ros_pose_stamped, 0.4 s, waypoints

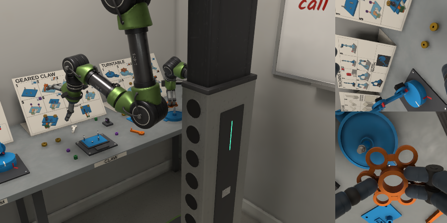R 391 -217 100, 1 0 -100, -86 52 0, 29, tips 0 -24 130, 12 22 130, -12 23 130. L 464 341 232, 80 21 -56, -54 -14 -83, 126, tips 0 75 145, 12 -74 147, -12 -74 147. Base. Camera -733 751 692, 70 -59 -39, -65 -76 -1
right_pose: {position: {x: 0.3911, y: -0.2173, z: 0.1005}, orientation: {x: -0.492, y: 0.870, z: 0.000, w: 0.003}}
right_gripper: {position: 0.0292}
right_thumb: {thumb_x: 0.0000, thumb_y: -0.0239, thumb_z: 0.1296}
right_index: {index_x: 0.0115, index_y: 0.0222, index_z: 0.1305}
right_middle: {middle_x: -0.0115, middle_y: 0.0225, middle_z: 0.1301}
left_pose: {position: {x: 0.4638, y: 0.3412, z: 0.2320}, orientation: {x: -0.699, y: 0.539, z: -0.287, w: 0.372}}
left_gripper: {position: 0.1261}
left_thumb: {thumb_x: 0.0000, thumb_y: 0.0752, thumb_z: 0.1454}
left_index: {index_x: 0.0115, index_y: -0.0741, index_z: 0.1465}
left_middle: {middle_x: -0.0115, middle_y: -0.0741, middle_z: 0.1465}
base: {forward: 0.0000, left: 0.0000, turn_left: 0.000}

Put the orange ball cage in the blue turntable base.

right_pose: {position: {x: 0.4075, y: -0.2640, z: 0.1004}, orientation: {x: -0.487, y: 0.873, z: 0.001, w: -0.001}}
right_gripper: {position: 0.0145}
right_thumb: {thumb_x: 0.0000, thumb_y: -0.0187, thumb_z: 0.1275}
right_index: {index_x: 0.0115, index_y: 0.0203, index_z: 0.1309}
right_middle: {middle_x: -0.0115, middle_y: 0.0191, middle_z: 0.1288}
left_pose: {position: {x: 0.4639, y: 0.3412, z: 0.2319}, orientation: {x: -0.699, y: 0.539, z: -0.287, w: 0.372}}
base: {forward: 0.0002, left: 0.0000, turn_left: 0.000}
